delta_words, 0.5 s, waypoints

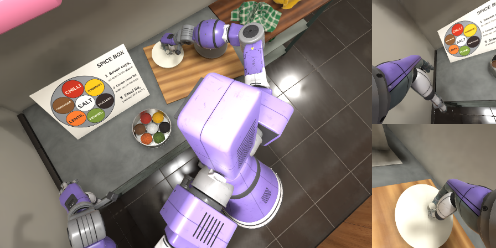R -43 1014 673, 0 100 0, -84 0 54, 6, tips 15 32 124, 15 62 126, 6 44 65, -10 43 58. L -278 735 -42, 0 100 0, 84 0 -54, 96, tips 15 12 123, 21 -106 124, 4 -106 125, -13 -107 122. Base. Camera 1060, 5 97 25, 100 -5 0

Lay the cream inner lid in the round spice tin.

R right 1 up 24 near 8 close 6t501509498i501490497m500501499r500500499 L right 0
